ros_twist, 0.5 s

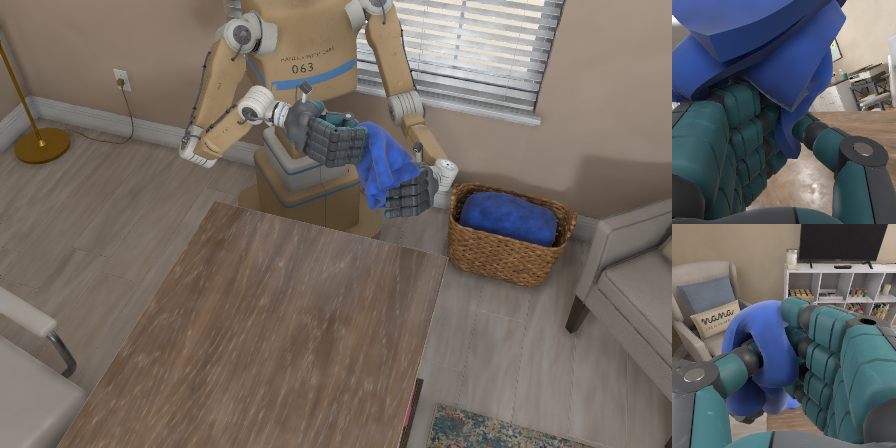R 691 -166 1151, 74 66 -14, 67 -74 1, 6, tips 0 -24 179, 43 7 183, 14 7 183, -14 7 183, -43 7 183. L 741 -93 978, 32 -88 35, -82 -44 -37, 0, tips 0 18 181, 43 -7 184, 14 -7 184, -14 -7 184, -43 -7 184. Camera 1728 -750 2145, -61 31 -73, 45 89 0

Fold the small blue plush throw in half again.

right_twist: {linear: {x: -0.119, y: -0.082, z: -0.078}, angular: {x: 0.12, y: -0.11, z: 0.23}}
right_gripper: {position: 0.000}
right_thumb: {thumb_x: 0.000, thumb_y: 0.000, thumb_z: 0.000}
right_index: {index_x: 0.000, index_y: 0.000, index_z: 0.000}
right_middle: {middle_x: 0.000, middle_y: 0.000, middle_z: 0.000}
right_ring: {ring_x: 0.000, ring_y: 0.000, ring_z: 0.000}
right_little: {little_x: 0.000, little_y: 0.000, little_z: 0.000}
left_twist: {linear: {x: 0.007, y: 0.056, z: 0.158}, angular: {x: 0.46, y: -0.59, z: 0.11}}
left_gripper: {position: 0.001}
left_thumb: {thumb_x: 0.000, thumb_y: 0.000, thumb_z: 0.000}
left_index: {index_x: 0.000, index_y: 0.000, index_z: 0.000}
left_middle: {middle_x: 0.000, middle_y: 0.000, middle_z: 0.000}
left_ring: {ring_x: 0.000, ring_y: 0.000, ring_z: 0.000}
left_little: {little_x: 0.000, little_y: 0.000, little_z: 0.000}
